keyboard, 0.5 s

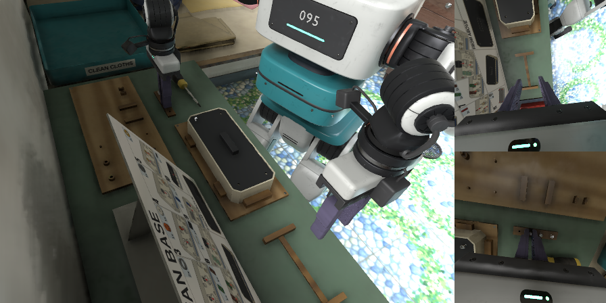R -131 571 700, 0 100 0, -47 0 88, 8. L 212 429 243, 0 100 0, 88 0 47, 45. Base. Camera 583, 7 74 67, 100 -9 0

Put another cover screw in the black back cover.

R> r36 s1 x8
